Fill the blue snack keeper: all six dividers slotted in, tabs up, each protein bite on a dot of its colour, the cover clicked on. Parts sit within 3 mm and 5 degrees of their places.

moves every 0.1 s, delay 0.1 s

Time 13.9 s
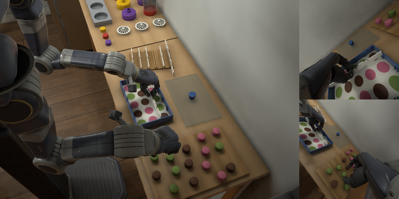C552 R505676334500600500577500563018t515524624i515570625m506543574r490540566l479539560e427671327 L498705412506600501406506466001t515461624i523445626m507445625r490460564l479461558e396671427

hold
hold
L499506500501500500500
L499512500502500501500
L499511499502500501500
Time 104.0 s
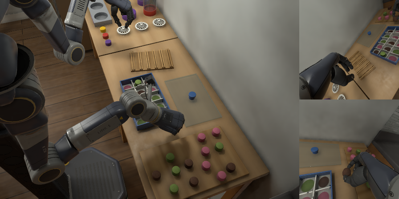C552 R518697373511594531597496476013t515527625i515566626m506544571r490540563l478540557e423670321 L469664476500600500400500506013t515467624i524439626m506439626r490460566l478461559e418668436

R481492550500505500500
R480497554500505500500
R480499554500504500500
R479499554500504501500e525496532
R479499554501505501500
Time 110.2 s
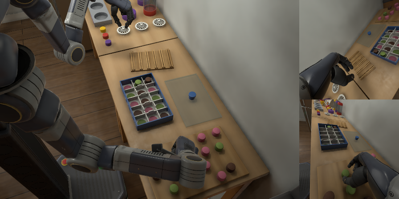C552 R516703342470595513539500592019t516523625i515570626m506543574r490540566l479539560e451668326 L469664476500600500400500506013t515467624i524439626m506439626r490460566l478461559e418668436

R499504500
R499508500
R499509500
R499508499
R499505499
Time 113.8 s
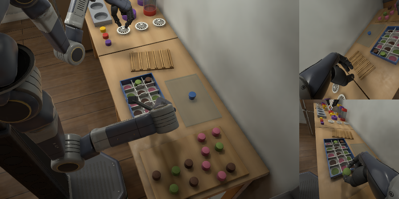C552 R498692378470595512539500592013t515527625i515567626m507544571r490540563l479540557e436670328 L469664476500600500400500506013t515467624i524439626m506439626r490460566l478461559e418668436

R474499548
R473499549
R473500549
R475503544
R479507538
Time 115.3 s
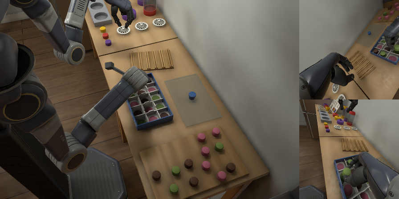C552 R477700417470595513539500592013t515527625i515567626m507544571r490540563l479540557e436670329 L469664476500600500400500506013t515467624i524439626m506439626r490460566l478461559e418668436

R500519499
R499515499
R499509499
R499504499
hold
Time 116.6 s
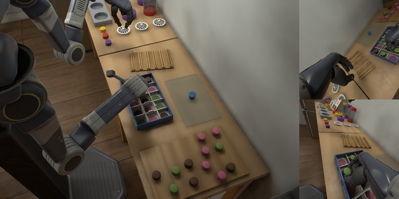C552 R477708417470595513539500592012t515529624i515567626m507544571r490540563l479540557e434671327 L469664476500600500400500506013t515467624i524439626m506439626r490460566l478461559e418668436

Rt499501500i500499500
R500501498t500499500i500501500
R499500498t499497500i500502500
R499498498t499496500i500503500
R500495499t499495500i500503500
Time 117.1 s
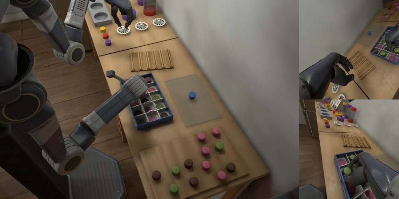C552 R477708416470595513539500592012t516529624i515569626m507544571r490540563l479540557e434671327 L469664476500600500400500506013t515467624i524439626m506439626r490460566l478461559e418668436

R500487498t499494501
R502478496t499494501
R513475488i500500499m500500501r500500501l500500501
R527478479501501500500t500499500i500499500m500500502r500500502
R538486471501502500500i500499500l500500502
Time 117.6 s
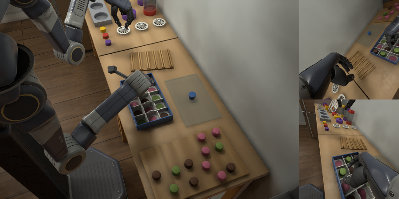C552 R482699413470595513540500592019t515523625i515571625m507543572r490540564l479540557e435670328 L469664476500600500400500506013t515467624i524439626m506439626r490460566l478461559e418668436

R544493465m500500502r500500502
R546497463500501500500
R546499463501502500500l500499501
R546500463
R546500463500502499500
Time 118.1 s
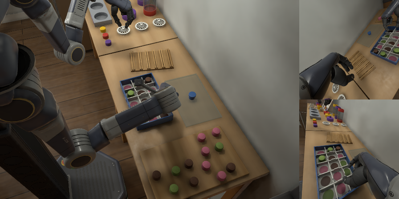C552 R506697394471594516543498590019t515523625i515571626m507543574r490540566l478539559e443669331 L469664476500600500400500506013t515467624i524439626m506439626r490460566l478461559e418668436

R546499464500502499500
R547499463500502499500
R547500463500502499500
R545501464500502500500
R542504467500502500500
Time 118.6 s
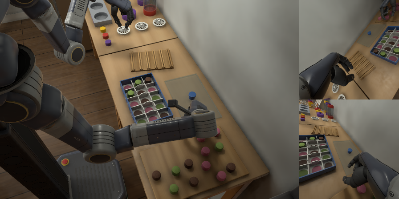C552 R533697374472594517546497589019t515523625i515571626m507543574r490540566l478539560e461664332 L469664476500600500400500506013t515467624i524439626m506439626r490460566l478461559e418668436

R537508470500502499500
R524513480
R511514490
R503509496
hold
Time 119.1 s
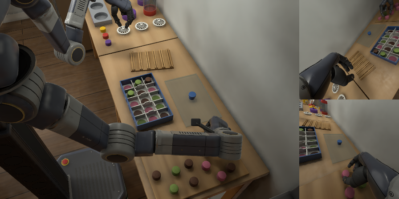C552 R547703362472594518547497588019t515523625i515571626m507543574r490540566l478539560e475656329 L469664476500600500400500506013t515467624i524439626m506439626r490460566l478461559e418668436

hold
hold
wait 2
R499499501
hold
R499499501
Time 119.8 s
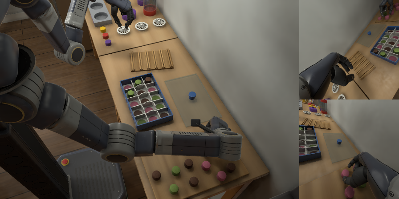C552 R547703363473595518548497588019t515523625i515571626m507543574r490540566l478539560e475656329 L469664476500600500400500506013t515467624i524439626m506439626r490460566l478461559e418668436

hold
hold
hold
R499504499t500499500i500501500
R499509499
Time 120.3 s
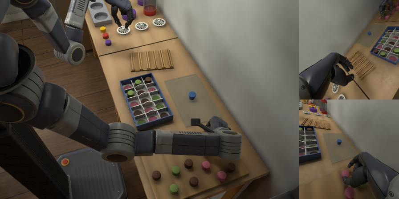C552 R547703363473595518548497588019t515523625i515571626m507543574r490540566l478539560e475656329 L469664476500600500400500506013t515467624i524439626m506439626r490460566l478461559e418668436

R499509499
R499507499
hold
R499501500
hold
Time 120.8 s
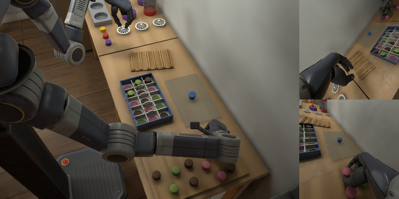C552 R547707363473594518548497588020t515522625i515572626m507543574r490540566l478539560e475656328 L469664476500600500400500506013t515467624i524439626m506439626r490460566l478461559e418668436

hold
Rt500506500i500495500
Rt500507500i500494500
Ri500494500
Rt500506500i500494500
Rt500503499i500496499
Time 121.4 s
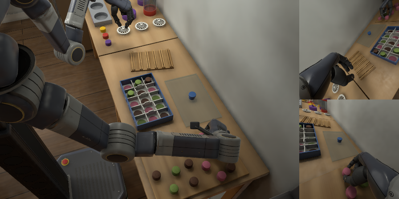C552 R547707363473595518548497588013t515527625i515567626m507543574r490540566l478539560e475656329 L469664476500600500400500506013t515467624i524439626m506439626r490460566l478461559e418668436

Rm500500499r500500498l501500499
Rm500500498l501501498
hold
R499497499m500500498r499501498l500500498
R499489499
R498481500
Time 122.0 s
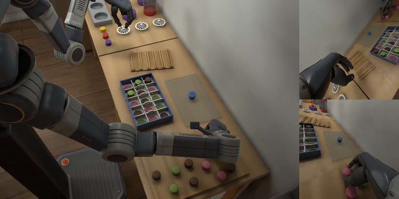C552 R547707363473595518548497588013t515527625i515566626m507544572r490540564l479540558e475656328 L469664476500600500400500506013t515467624i524439626m506439626r490460566l478461559e418668436

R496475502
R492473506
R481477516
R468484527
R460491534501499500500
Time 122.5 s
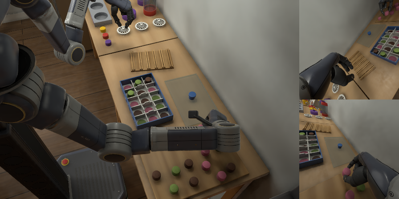C552 R543695366473595518548497588013t515527625i515566626m507544571r490541563l479539557e471658330 L469664476500600500400500506013t515467624i524439626m506439626r490460566l478461559e418668436

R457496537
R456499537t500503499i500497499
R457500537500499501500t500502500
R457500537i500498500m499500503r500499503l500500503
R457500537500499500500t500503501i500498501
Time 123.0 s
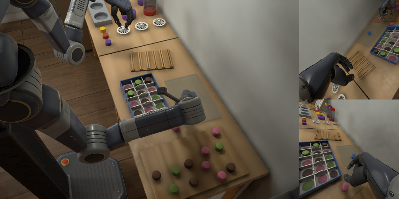C552 R520693386473595518546497589008t515531624i515563625m507543571r490541563l479539557e454666333 L469664476500600500400500506013t515467624i524439626m506439626r490460566l478461559e418668436

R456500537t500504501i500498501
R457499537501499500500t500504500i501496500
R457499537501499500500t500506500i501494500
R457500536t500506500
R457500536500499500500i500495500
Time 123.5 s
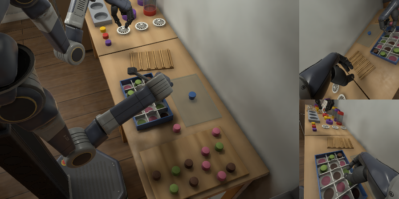C552 R497693408473595517545497589001t515536625i516559626m506543574r490540566l478539560e442669332 L469664476500600500400500506013t515467624i524439626m506439626r490460566l478461559e418668436

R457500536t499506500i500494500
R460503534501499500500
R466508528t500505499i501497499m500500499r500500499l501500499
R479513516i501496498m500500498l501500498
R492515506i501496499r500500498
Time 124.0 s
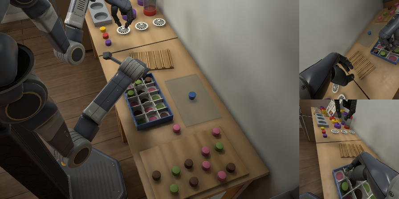C552 R475694427472595517543497590000t515541625i516553626m506544574r490540566l478539560e439670332 L469664476500600500400500506013t515467624i524439626m506439626r490460566l478461559e418668436

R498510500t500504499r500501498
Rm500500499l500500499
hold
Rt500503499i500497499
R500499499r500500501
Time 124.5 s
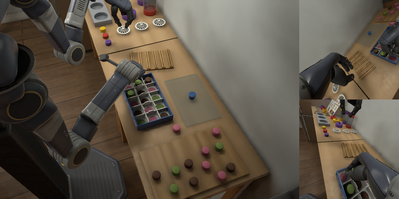C552 R473699429472595517544496590000t515542625i516553626m506544571r490541563l479539557e438670331 L469664476500600500400500506013t515467624i524439626m506439626r490460566l478461559e418668436

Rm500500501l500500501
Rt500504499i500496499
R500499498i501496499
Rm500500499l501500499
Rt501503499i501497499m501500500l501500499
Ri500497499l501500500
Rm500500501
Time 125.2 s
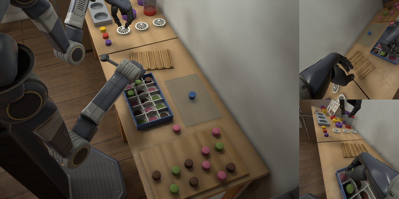C552 R474699428472595517544496590000t515541625i517553626m506544572r490541564l479539558e438670331 L469664476500600500400500506013t515467624i524439626m506439626r490460566l478461559e418668436

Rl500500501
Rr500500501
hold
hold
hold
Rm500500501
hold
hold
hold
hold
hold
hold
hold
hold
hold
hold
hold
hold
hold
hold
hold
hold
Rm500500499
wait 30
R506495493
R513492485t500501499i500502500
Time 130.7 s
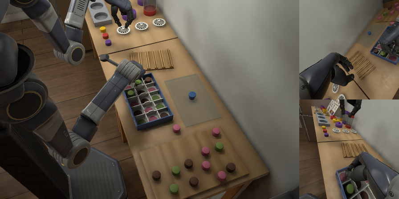C552 R474698428472595517543496590000t515540625i517552626m506544573r490541565l479539559e438670331 L469664476500600500400500506013t515467624i524439626m506439626r490460566l478461559e418668436

R522494474t500492500i498513502m500500501
R530498466t501487499i499516500m500500502r500499501l500500501
R535499461t500485499i498518500
R537499459i499514499r500500501
R537500459i500506499
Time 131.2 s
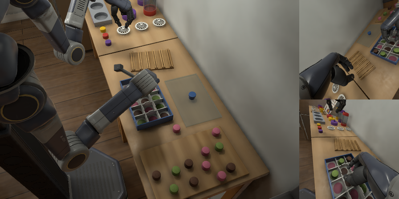C552 R489696411472595518544496590013t515527624i515567626m506544574r490540566l478539559e437670330 L469664476500600500400500506013t515467624i524439626m506439626r490460566l478461559e418668436

R537500459i500501499
R537499459
R537500460
R537501460
R536504460
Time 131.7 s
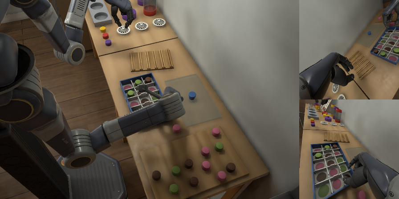C552 R510697389472594518544496590018t515524624i515570625m506544575r490540566l478539560e444669331 L469664476500600500400500506013t515467624i524439626m506439626r490460566l478461559e418668436

R532510464
R526515471
R516517482
R507515491
R502509497
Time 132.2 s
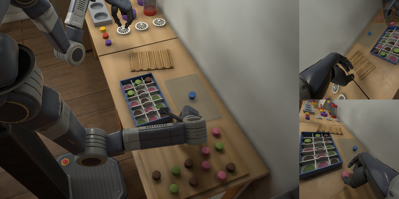C552 R524704374472594518543496590018t515524624i515570625m506544575r490540566l478539560e454666331 L469664476500600500400500506013t515467624i524439626m506439626r490460566l478461559e418668436

hold
hold
hold
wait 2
R498500500
hold
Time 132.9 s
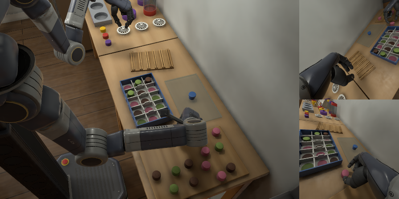C552 R524705374472595517544496590018t515524624i515570625m506544575r490540566l478539560e455666331 L469664476500600500400500506013t515467624i524439626m506439626r490460566l478461559e418668436

hold
hold
R499504499t500498500i500502500
R499509500
R500509500
R499507500
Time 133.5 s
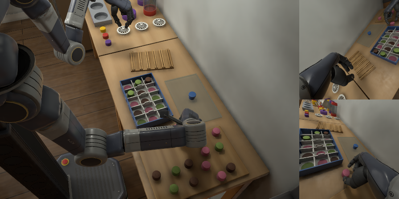C552 R524707374472595517544496590020t515522624i515571625m506544575r490540566l478539560e454667330 L469664476500600500400500506013t515467624i524439626m506439626r490460566l478461559e418668436

R499504499
hold
hold
hold
Rt501505500i500496500
hold
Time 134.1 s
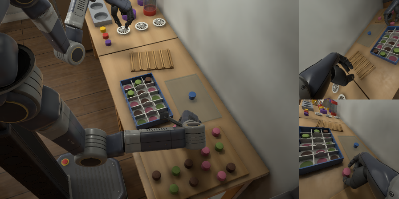C552 R524710374472595517544496590021t515522624i515572625m506544575r490540566l478539560e454667330 L469664476500600500400500506013t515467624i524439626m506439626r490460566l478461559e418668436

Rt500505500i499496500
Rt500504500i500496500
Ri500496500
Rt500501500i500495500
Ri500498499m500500499r500500499l501500499
Rt500502499m500500498r500500498
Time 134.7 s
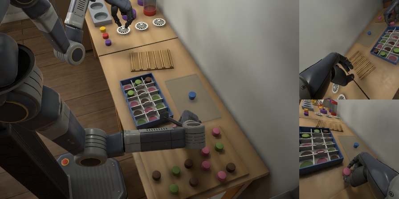C552 R524710374472595517544496590013t515527624i515567626m506543574r490540566l478539560e454667330 L469664476500600500400500506013t515467624i524439626m506439626r490460566l478461559e418668436

R499494500m500500497l500500498
R499484500t500504499i500498500r500500498
R499476500t500503500i500497500
R499473500
R493473506
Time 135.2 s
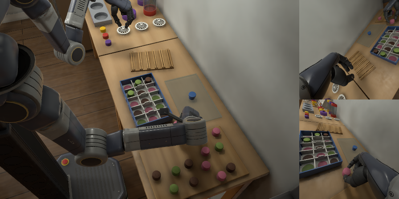C552 R524702374473595517544496590012t515528624i515567625m506543571r490540564l478539558e454666331 L469664476500600500400500506013t515467624i524439626m506439626r490460566l478461559e418668436

R482475518
R470481530
R462490538
R458496542
R457499543
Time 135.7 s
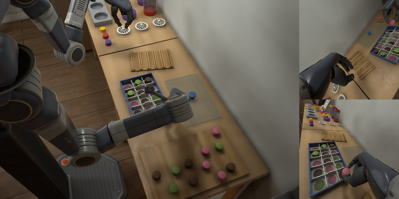C552 R511693389473595517544496590012t515528624i515566625m506543571r490540564l478539557e448668331 L469664476500600500400500506013t515467624i524439626m506439626r490460566l478461559e418668436

R458500543
R459500543
R458499543
R458499543
R460501541
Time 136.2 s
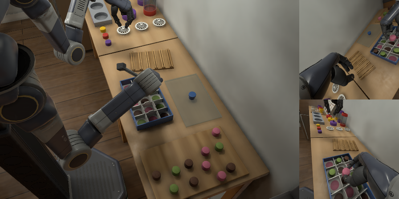C552 R488693413472595517544497590012t515528624i515566625m506543571r490540564l478539557e439670330 L469664476500600500400500506013t515467624i524439626m506439626r490460566l478461559e418668436

R463505537
R471510528
R485515514
R495513503
R499506499
